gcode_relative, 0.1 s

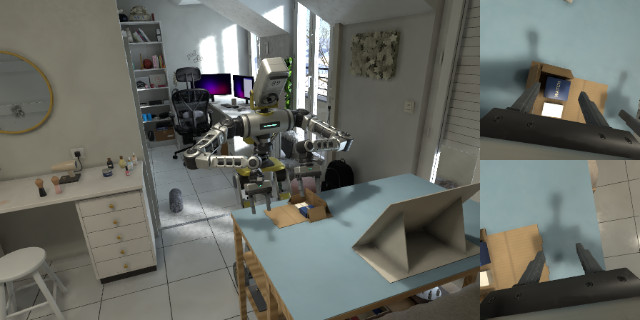R 477 -213 65, 35 -2 -94, 3 -100 3, 60. L 498 16 104, 41 -9 -91, 2 -99 10, 75. Base. Camera 1531 -632 724, -89 28 -35, 32 94 -6

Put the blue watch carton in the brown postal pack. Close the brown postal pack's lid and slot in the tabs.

T2 G91 G1 X-5.2 Y9.1 Z3.8 A-3.2 B2.0 C-0.3 S74.6
